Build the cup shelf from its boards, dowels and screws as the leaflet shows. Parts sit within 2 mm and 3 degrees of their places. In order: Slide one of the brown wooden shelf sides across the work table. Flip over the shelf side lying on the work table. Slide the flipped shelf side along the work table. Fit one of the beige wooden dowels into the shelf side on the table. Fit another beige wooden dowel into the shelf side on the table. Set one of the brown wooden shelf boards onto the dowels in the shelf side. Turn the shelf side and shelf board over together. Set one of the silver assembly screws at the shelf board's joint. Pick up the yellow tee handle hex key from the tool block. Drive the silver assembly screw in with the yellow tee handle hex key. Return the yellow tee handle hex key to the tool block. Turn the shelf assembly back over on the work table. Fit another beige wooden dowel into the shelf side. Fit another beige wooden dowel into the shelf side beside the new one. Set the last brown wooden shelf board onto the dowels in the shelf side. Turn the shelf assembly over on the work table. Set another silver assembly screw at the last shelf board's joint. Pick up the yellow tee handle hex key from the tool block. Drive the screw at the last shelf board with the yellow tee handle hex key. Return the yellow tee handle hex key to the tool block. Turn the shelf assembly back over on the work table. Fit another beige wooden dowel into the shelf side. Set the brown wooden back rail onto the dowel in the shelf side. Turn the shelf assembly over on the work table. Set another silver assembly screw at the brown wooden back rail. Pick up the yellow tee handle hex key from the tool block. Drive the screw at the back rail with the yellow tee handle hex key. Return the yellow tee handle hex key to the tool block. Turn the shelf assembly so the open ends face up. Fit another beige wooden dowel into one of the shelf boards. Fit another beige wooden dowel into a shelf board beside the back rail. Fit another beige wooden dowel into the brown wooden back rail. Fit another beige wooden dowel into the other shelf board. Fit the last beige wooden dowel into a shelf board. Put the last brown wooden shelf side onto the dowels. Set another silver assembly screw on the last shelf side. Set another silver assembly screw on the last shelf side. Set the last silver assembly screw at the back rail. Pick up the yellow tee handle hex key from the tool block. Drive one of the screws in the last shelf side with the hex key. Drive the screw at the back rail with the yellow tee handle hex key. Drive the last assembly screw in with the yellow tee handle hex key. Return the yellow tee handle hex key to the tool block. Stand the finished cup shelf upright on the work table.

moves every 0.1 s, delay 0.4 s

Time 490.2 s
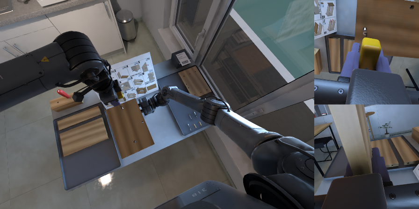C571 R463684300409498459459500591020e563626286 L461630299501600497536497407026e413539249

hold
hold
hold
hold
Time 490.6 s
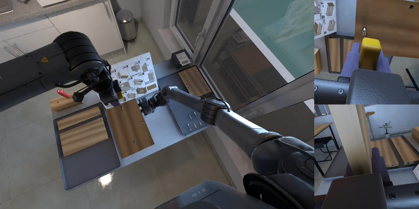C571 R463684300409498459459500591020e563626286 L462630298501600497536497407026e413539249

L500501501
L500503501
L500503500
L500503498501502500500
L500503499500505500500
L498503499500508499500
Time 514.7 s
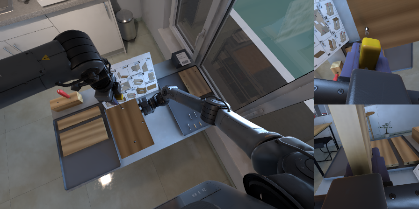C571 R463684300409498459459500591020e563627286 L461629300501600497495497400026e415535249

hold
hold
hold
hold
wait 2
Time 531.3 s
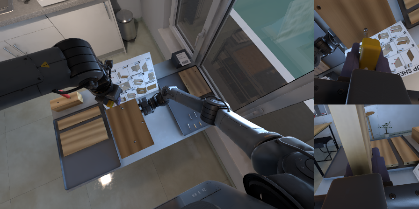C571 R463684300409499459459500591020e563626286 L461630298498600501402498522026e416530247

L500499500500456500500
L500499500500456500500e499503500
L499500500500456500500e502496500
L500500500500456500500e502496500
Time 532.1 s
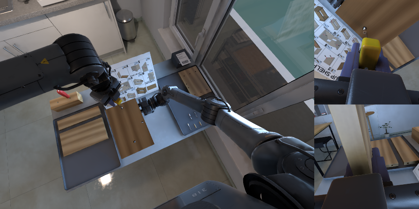C571 R463684300409498459459500591020e563626286 L460629298499600498459498409026e414534248

L501500500500456500500e500499499
L500500500500456500500
L500499500500459500500e497504499
L500500500500475500500
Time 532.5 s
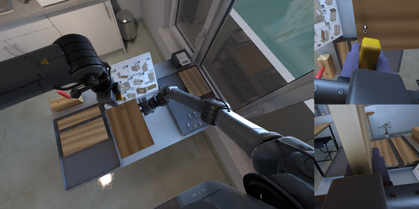C571 R463684300409498459459500591020e563626286 L461629298500600498525498403026e414534248

L500500501500492500500
hold
hold
L500500500500500500500
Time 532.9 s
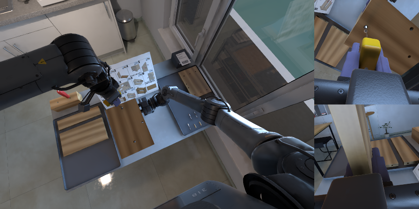C571 R463684300409498459459500591020e563627286 L461629298501600498580498439026e413535248

hold
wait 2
L500499501
L499499502
L499499503
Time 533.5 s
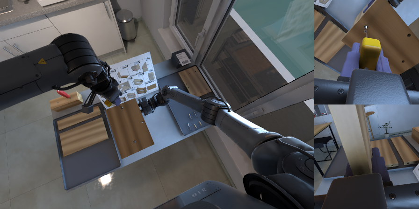C571 R463684300409498459459500591020e563627286 L461629298501600499584498445026e413535248

hold
L500500501
hold
hold
hold
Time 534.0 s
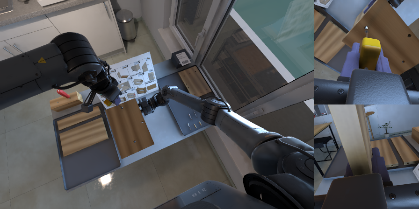C571 R463684300409498459459500591020e563627286 L461629299501600499584498445026e413535248

hold
hold
hold
L500500501
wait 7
L500500500
L500501500
L500502500
L500502501
L500502501
L500502500
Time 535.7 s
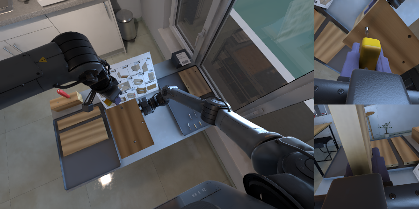C571 R463684300409498459459500591020e563627286 L461629299501600499584498445026e414536248

L500503500
hold
L500502500
hold
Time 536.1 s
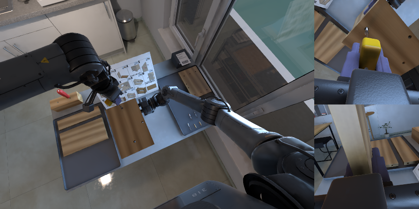C571 R463684300409498459459500591020e563627286 L461630299501600498584498445026e414536249

hold
hold
L500500500
hold
hold
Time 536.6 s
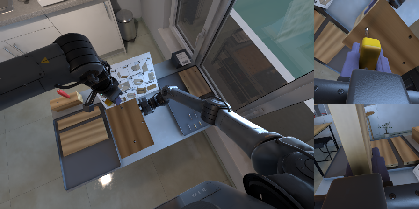C571 R463684300409498459459500591020e563627286 L461630299501600498584498445026e414536249

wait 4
L500501500
hold
L500502500500502500500
L500502500500505500500
L500502500500507500500
L500501500500508500500
L500501500500508500500
L500502500500508500500
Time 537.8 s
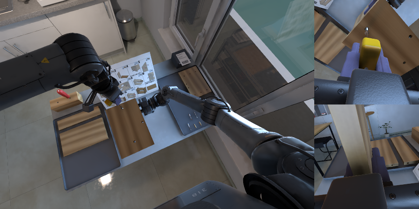C571 R463684300409498459459500591020e563627286 L461630299501600498583498444026e414536249

L500502500500508500500
L500501500500508500500
L500501500500508500500
L500502500500508500500
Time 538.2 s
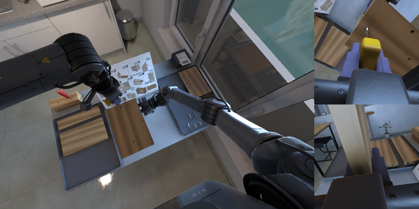C571 R463684300409498459459500591020e563627286 L461630299501600498575498434026e414536249

L500502500500508500500
L500502500500508500500
L500501500500508500500
L500501500500508500500
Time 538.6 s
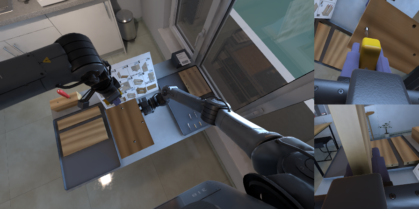C571 R463684300409498459459500591020e563627286 L461630299500600498567498425026e415535249

L500501500500508500500
L500500500500508500500
L499500500500507500500
L500500500500507500500
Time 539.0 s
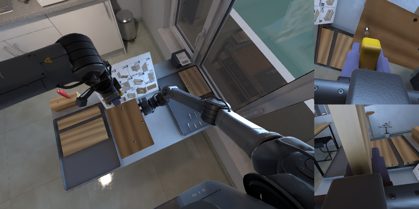C571 R463684300409498459459500591020e563627286 L461630299500600498557498418026e415534249

L500501500500508500500
L500502500500508500500
L499499500500496500500
hold
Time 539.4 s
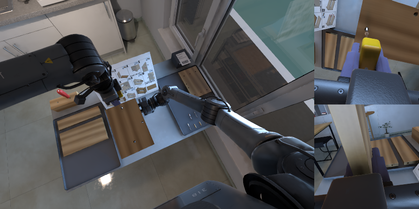C571 R463684300409499459459500591020e563627286 L461631299500600498547498412026e415534249

hold
hold
hold
L500500500
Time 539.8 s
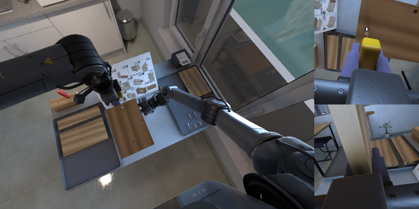C571 R463684300409499459459500591020e563627286 L461631299500600498545498411026e415534249

L500502500
hold
L499503500
hold
hold
L500502499
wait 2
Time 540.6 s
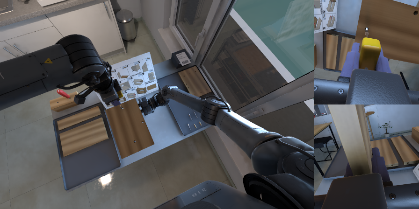C571 R463684300409498459459500591020e563627286 L461631299500600498545498411026e415534249

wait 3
L500504500
L499506500
L500508499
L500509499
L500510498500507500500
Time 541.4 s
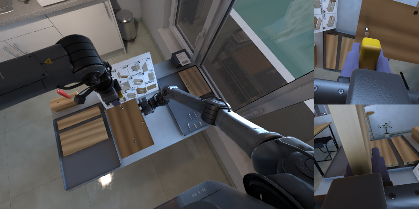C571 R463684300409498459459500591020e563627286 L461631299500600498545498411026e415534249

L500510498500518500500
L500511497500525500500
L499511497500528500500
L499510497500529500500
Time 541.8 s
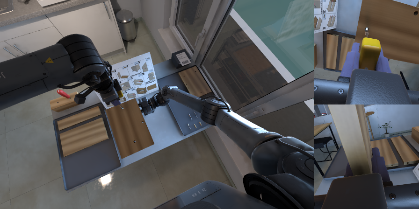C571 R463684300409498459459500591020e563627286 L461631300500600498544498410026e416535249

L500510498499529501500
L500511498499529501500
L500511497500528501500
L499510496500528500500
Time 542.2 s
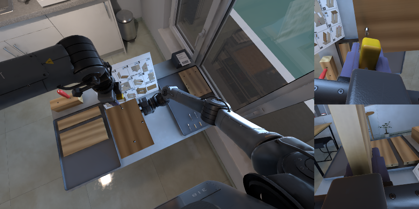C570 R463684300409498459459500591020e563627286 L461631300500600499509499400026e416533249

L499510497499529500500
L498511498499529500500
L500511498499529501500
L500511496500529501500
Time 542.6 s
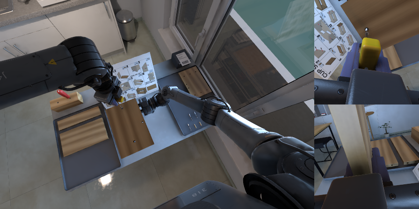C570 R463684300409498460460500591020e563627286 L461631300499600499468499405026e418531249

L500511496500529501500
L499510498499529500500
L499510498499529500500
L499511497500528500500
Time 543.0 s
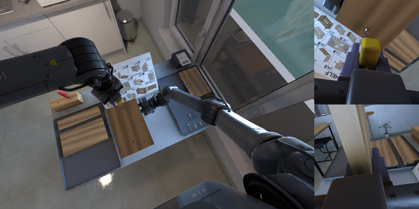C570 R463684300409498460460500592020e563627286 L461631300498600499432498427026e419528249

L500511496500529501500
L500511497499529501500
L500510498499529501500
L499510497500529500500
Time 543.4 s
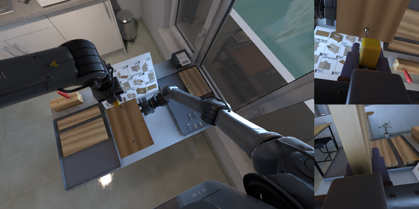C570 R463684300408498460460500592020e563627286 L461631300498600500408499461026e420526248

L500511496500529500500
L500511497499529500500
L500511497499529500500
L500510497499529500500
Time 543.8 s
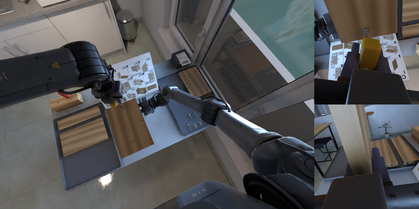C570 R463684300408498460460500592020e563627286 L461631300498600501400498503026e422523248

L500510496500529500500
L500511497500529500500
L500511498499529500500
L500510497499529500500
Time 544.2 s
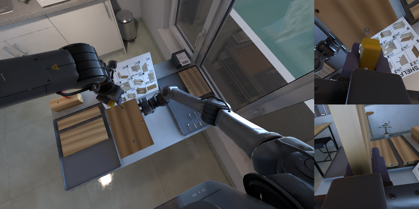C570 R463684300408498460460500592020e563627286 L461631299499600502410498543026e424521247

L500510497499529500500
L500511497499529500500
L500511496500529500500
L500511496500529500500
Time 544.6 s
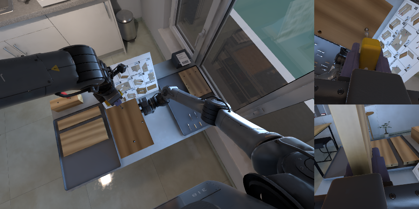C570 R463684300408498460460500592020e563627286 L461631299499600502436498577026e425519247

L500510497499529500500
L500510497499529500500
L500511497499529500500
L500511497499529500500
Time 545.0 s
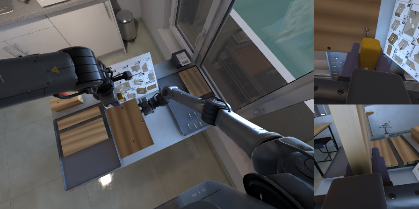C570 R463684300408498460460500592020e563627286 L461631299500600503473497596026e427516246

L501510496499529500500
L501510496499529500500
L500511497499529500500
L500508497499521500500
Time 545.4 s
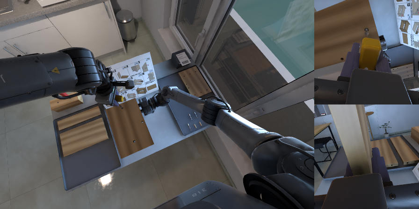C570 R463684300408498460460500592020e564627286 L461631299501600502514498599026e430514246

L501502497
L500499497499500500500
L500498499499497500500
L500498500499497500500
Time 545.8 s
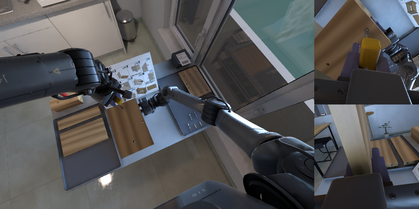C570 R463684300408498460460500592020e564627286 L461631299501600502552498585026e433512245

L500498500
L500497500
L499497500
L499498501
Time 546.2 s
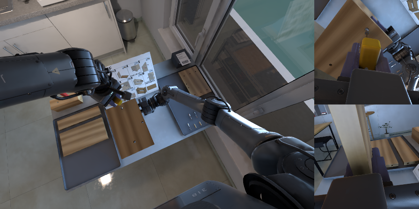C571 R463684300409499459459499591020e563627286 L461631298501600502552498585026e433511245

L500499501
hold
hold
hold
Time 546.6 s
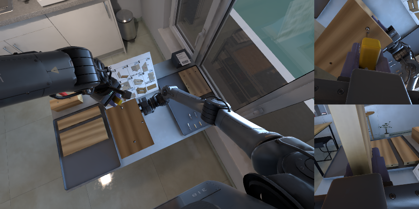C571 R463684300409499459459500591020e563627286 L461630298501600501552499586026e433511245

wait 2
Le496503501
L499499501499500499500
L499500501499491499500e488510501
L500500501500475500500e475521503
L500500500500464500500e472526503
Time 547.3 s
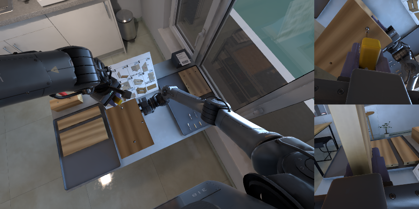C571 R463684300409498459459499591020e563627286 L461630298501600501552499586026e433510245

L499500500500461500500
L500501500500461500500
L501500501500461500500
L500500501500461500500
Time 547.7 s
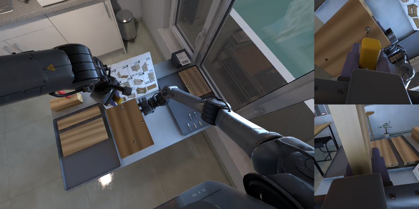C571 R463684300409498459459500591020e563627286 L461629299502600501535499594026e426515245

L500500501500461500500
L500500500500461500500
L499500500500461500500
L499500501500461500500
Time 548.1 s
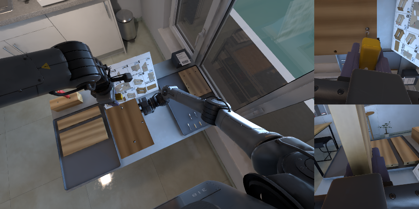C571 R463684300409498459459499591020e563627286 L461629299501600501475499597026e420522246

L500500500500461500500
L500499500500461500500e498506502
L500500500500461500500
L500500500500461500500
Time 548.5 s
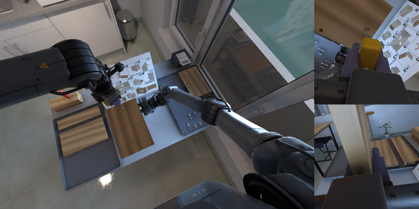C571 R463684300409498459459499591020e563627286 L461629299500600502425499566026e417527246

L499500500500461500500e501503502
L499499500500461500500
L500499500500461500500
L500500500500461500500
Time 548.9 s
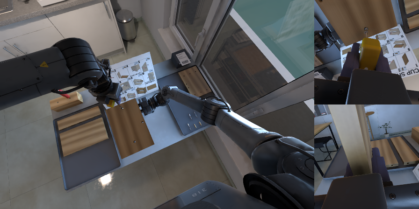C571 R463684300409498459459499591020e563627286 L461630299499600502401499511026e415530247

L501500500500461500500e500507502
L500500500500461500500e503499501
L500499500500461500500e504496501
L500499500500461500500
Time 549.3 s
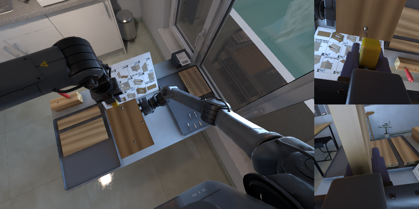C571 R463684300409498459459500591020e563627286 L461630299499600501412499452026e414533248

L500500500500461500500e501501501
L500500500500460500500e503496501
L500500500500461500500
L500500500500461500500e499503501
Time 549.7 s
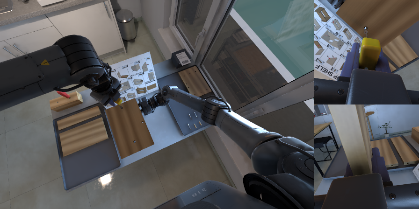C571 R463683300409498459459500591020e563627286 L461629299498600500455499411026e414533248

L500500500500461500500e499502500
L500499501500470500500
L499500500500486499500
hold
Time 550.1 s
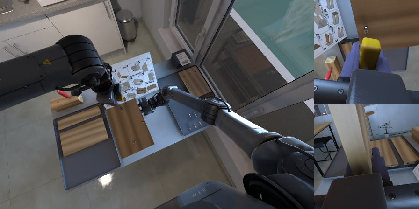C571 R463684300409498459459499591020e563627286 L461630298499600499514500401026e415535249

L500500500500500500500
hold
hold
hold
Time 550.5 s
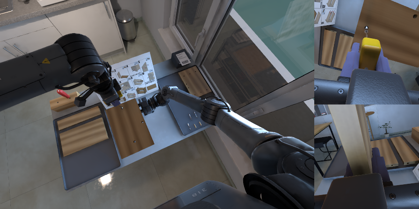C571 R463684300409498459459499591020e563627286 L461630298500600499554499416026e414536249

hold
L500500501
L500499502
L500499502
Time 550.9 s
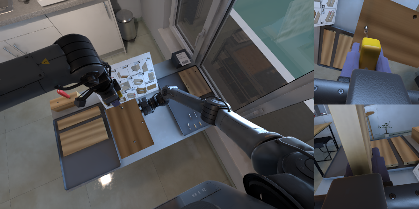C571 R463684300409498459459500591020e563627286 L461630298500600499554499416026e414536249

L499499502
L499500502
hold
L500500500
hold
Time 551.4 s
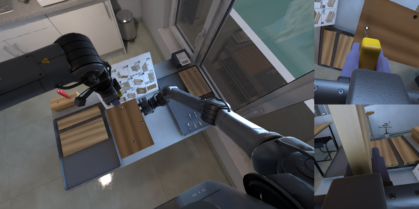C571 R463684300409498459459500591020e563627286 L461630299500600499554499416026e414536249

hold
hold
hold
L500501500
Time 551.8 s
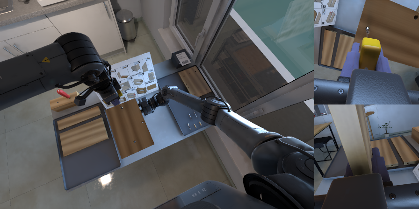C571 R463684300409498459459500591020e563627286 L461630299500600499554499416026e414536249

L500502500
L500502500
L500502501
L500502501
L499502500
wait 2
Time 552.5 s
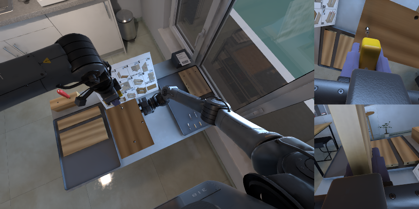C571 R463684300409498459459500591020e563627286 L461630299500600499554499416026e414536249

hold
hold
hold
L500500500
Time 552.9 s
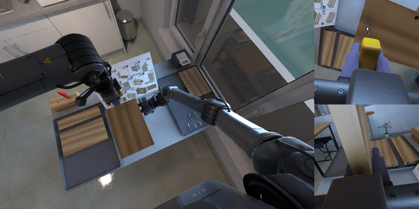C571 R463684300409498459459500591020e563627286 L461631299500600499554499416026e414537249

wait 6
L500501500
hold
L500502500
L500502500500503500500
L500502500500507500500
L500501500500508500500
L500501500500508500500
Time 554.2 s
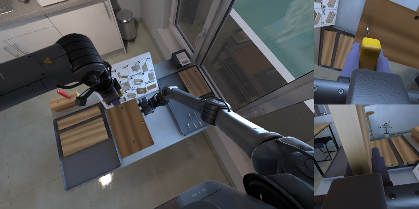C571 R463684300409498459459500591020e563627286 L461631299500600499554499416026e414537249

L500502500500508500500
L500502500500508500500
L500501500500508500500
L500501500500508500500
